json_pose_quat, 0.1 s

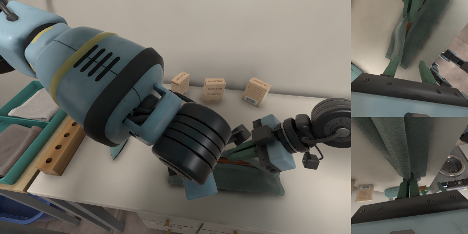R 430 -100 898, 2 64 -76, -100 0 -2, 5. L 367 -7 914, 27 -8 -96, -91 -34 -23, 52. Base. Head 9 49. Camera 201 12 1281, 65 10 -75, 15 -99 0
{"right": {"position": [0.430, -0.100, 0.898], "rotation": [0.250, -0.667, 0.661, 0.235], "gripper": 0.005}, "left": {"position": [0.367, -0.007, 0.914], "rotation": [0.048, -0.807, 0.573, -0.135], "gripper": 0.052}, "base": [0.000, 0.000, 0.000], "head": [0.152, 0.849]}

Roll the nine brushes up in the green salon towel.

{"right": {"position": [0.435, -0.099, 0.901], "rotation": [0.253, -0.668, 0.660, 0.233], "gripper": 0.003}, "left": {"position": [0.363, -0.014, 0.913], "rotation": [0.014, -0.846, 0.515, -0.136], "gripper": 0.058}, "head": [0.154, 0.849]}
